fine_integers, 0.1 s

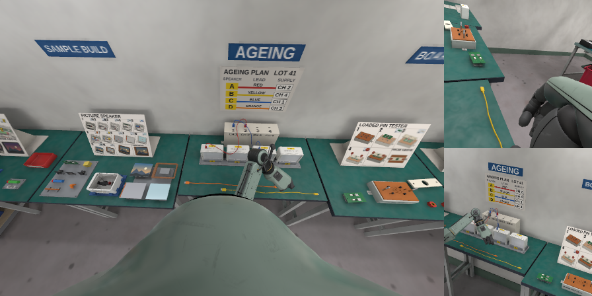R 418 -321 918, 21 -26 -94, -73 -69 3, 19, tips 22 30 129, 23 83 131, 8 53 89, -13 49 79. Base. Camera 103 -1 1676, 58 -1 -82, -2 -100 0
41793,-32140,91796,27105,-11583,4488,1868,2186,3003,12863,2270,8292,13077,764,5269,8942,-1344,4856,7929,0,0,0

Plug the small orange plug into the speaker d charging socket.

42021,-32649,91502,25597,-13846,4536,1880,2189,2999,12864,2270,8289,13071,777,5289,8953,-1346,4855,7938,-1,0,0
